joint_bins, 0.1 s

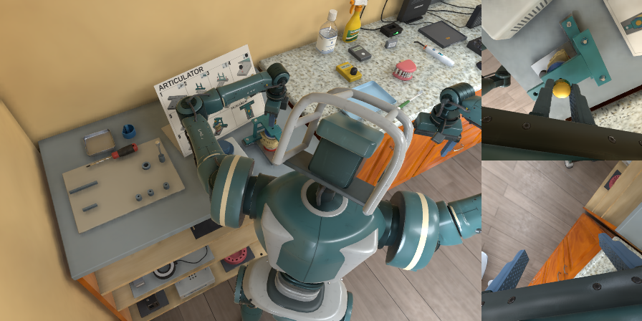R joints -23 128 33 114 -56 80 -141, 384 -290 288, 0 0 -100, 0 100 0, 110. L joints 84 40 -79 93 -94 98 141, 495 186 166, 0 0 -100, 100 -4 0, 26. Torso joints 462. Base. Camera -407 80 1119, 58 15 -80, 25 -97 1

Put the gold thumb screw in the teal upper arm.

128 128 128 128 128 128 128 255 127 128 128 128 127 127 129 1 128 128 128 128
